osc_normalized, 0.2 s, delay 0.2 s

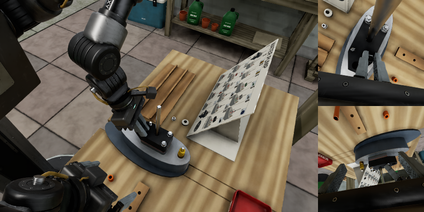R 469 -9 992, 17 56 -81, -96 29 0, 110. L 473 173 947, 44 3 -90, 8 -100 0, 12. Base. Camera 602 -128 1468, -18 61 -77, 94 34 5

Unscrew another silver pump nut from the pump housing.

[0.000, 0.000, 0.000, 0.000, 0.000, 0.000, -1.00, 0.000, -0.004, 0.000, 0.000, 0.001, 0.238, 1.00, 0.000, 0.000, 0.000]
